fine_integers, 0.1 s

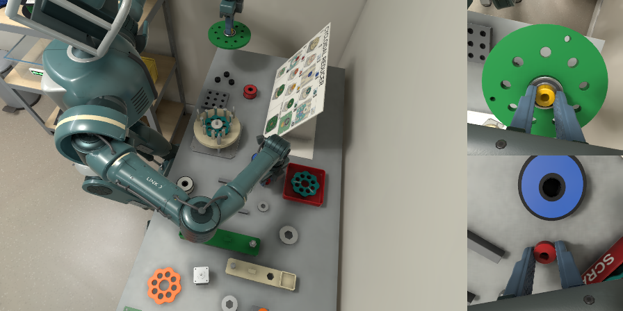R 505 -217 13, 0 0 -100, 86 52 0, 27. L 416 333 205, 0 0 -100, 33 94 -1, 23. Base. Camera 330 -622 883, 7 50 -86, 100 -8 3
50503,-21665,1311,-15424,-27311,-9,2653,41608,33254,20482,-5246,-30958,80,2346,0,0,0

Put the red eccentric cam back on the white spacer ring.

50506,-21724,2211,-15420,-27317,-17,1865,41582,33233,20568,-5246,-30960,81,1427,-13,-14,-1
